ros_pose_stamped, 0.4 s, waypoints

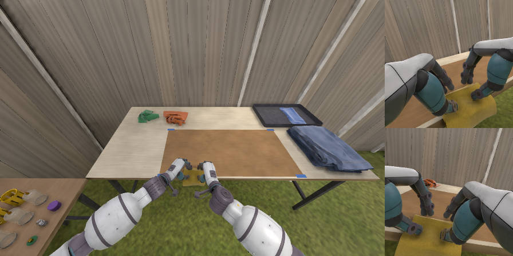R 526 -47 838, 49 35 -80, 87 -19 45, 29, tips 21 19 153, 30 68 155, 6 69 155. L 529 22 838, 31 -52 -80, -87 19 -46, 28, tips 22 -19 153, 30 -68 155, 6 -69 154. Base. Head 0 42. Camera 115 0 1551, 74 0 -67, 0 -100 0
right_pose: {position: {x: 0.5260, y: -0.0470, z: 0.8379}, orientation: {x: 0.703, y: 0.636, z: 0.316, w: 0.037}}
right_gripper: {position: 0.0287}
right_thumb: {thumb_x: 0.0213, thumb_y: 0.0192, thumb_z: 0.1529}
right_index: {index_x: 0.0300, index_y: 0.0678, index_z: 0.1549}
right_middle: {middle_x: 0.0058, middle_y: 0.0688, middle_z: 0.1547}
left_pose: {position: {x: 0.5291, y: 0.0220, z: 0.8381}, orientation: {x: 0.554, y: -0.770, z: 0.316, w: 0.027}}
left_gripper: {position: 0.0284}
left_thumb: {thumb_x: 0.0216, thumb_y: -0.0194, thumb_z: 0.1533}
left_index: {index_x: 0.0298, index_y: -0.0679, index_z: 0.1549}
left_middle: {middle_x: 0.0056, middle_y: -0.0685, middle_z: 0.1543}
base: {forward: 0.0000, left: 0.0000, turn_left: 0.000}
head: {pan: -0.001, tilt: 0.732}

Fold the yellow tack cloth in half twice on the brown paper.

right_pose: {position: {x: 0.5281, y: -0.0475, z: 0.8319}, orientation: {x: 0.697, y: 0.638, z: 0.324, w: 0.055}}
right_gripper: {position: 0.0346}
right_thumb: {thumb_x: 0.0158, thumb_y: 0.0125, thumb_z: 0.1527}
right_index: {index_x: 0.0301, index_y: 0.0677, index_z: 0.1549}
right_middle: {middle_x: 0.0060, middle_y: 0.0689, middle_z: 0.1549}
left_pose: {position: {x: 0.5300, y: 0.0213, z: 0.8321}, orientation: {x: 0.552, y: -0.769, z: 0.321, w: 0.020}}
left_gripper: {position: 0.0341}
left_thumb: {thumb_x: 0.0181, thumb_y: -0.0144, thumb_z: 0.1534}
left_index: {index_x: 0.0299, index_y: -0.0682, index_z: 0.1550}
left_middle: {middle_x: 0.0058, middle_y: -0.0686, middle_z: 0.1546}
head: {pan: -0.001, tilt: 0.731}
